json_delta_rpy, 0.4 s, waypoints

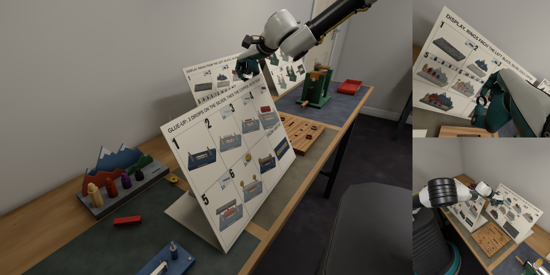R 529 -427 1090, 9 -8 -99, 91 -40 11, 11, tips 17 26 107, 19 60 108, 6 44 68, -10 41 61, -21 40 55. Base. Camera 187 298 1345, 50 -69 -52, -82 -57 -4

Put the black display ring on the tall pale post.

{"arm": {"position": {"x": -0.3, "y": 0.1, "z": 0.1}, "grip": 0.08, "thumb": {"thumb_x": -0.1, "thumb_y": 0.8, "thumb_z": -0.5}, "index": {"index_x": 0.2, "index_y": -3.4, "index_z": -1.6}, "middle": {"middle_x": 0.0, "middle_y": 0.0, "middle_z": 0.5}, "ring": {"ring_x": -0.1, "ring_y": 0.2, "ring_z": -0.1}, "little": {"little_x": 0.3, "little_y": -0.3, "little_z": 0.4}}, "base": {"forward": 2.2, "left": 2.8, "turn_left": 13.2}}
